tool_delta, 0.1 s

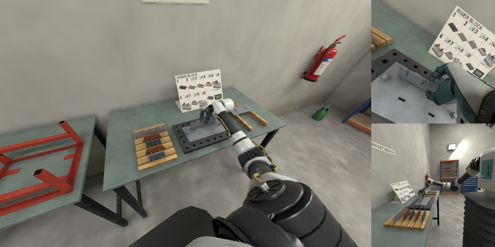R 132 570 640, -15 99 -1, -40 -5 91, 26, tips 15 26 124, 24 67 125, 6 68 125, -10 39 64, -22 39 57. Base. Head -32 42. Camera 636, 1 68 73, 100 -1 0

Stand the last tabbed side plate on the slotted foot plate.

R502500494500500500501t500500500i500500500m500501500r500500501l500500502 B500500500
